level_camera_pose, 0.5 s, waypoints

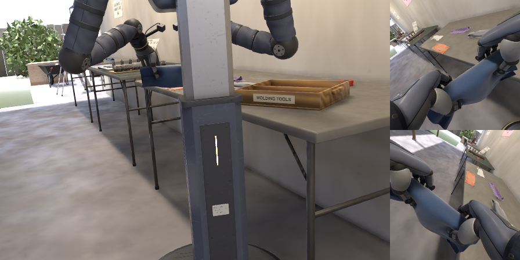R -39 152 1534, -20 98 -5, -25 0 97, 17, tips 17 33 123, 21 66 125, 4 64 124, -12 62 122, -27 63 109. L -163 152 1525, 21 98 -2, -9 0 -100, 21, tips 16 -30 124, 21 -67 126, 4 -64 125, -13 -61 122, -27 -62 110. Base. Camera 1086, -2 25 97, 100 8 0
R490538633480598495475500597017t500500500i500500500m500500500r500500500l500500500 L459538631521598498491500400021t500500500i500500500m500500500r500500500l500500500 B500500500

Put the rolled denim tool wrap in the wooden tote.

R490538633480598495474500597003t500515495i500490497m500497499r500499500 L459538631521598498491500400007t501480494i499513497m500504499r500501499l500499500 B520500500
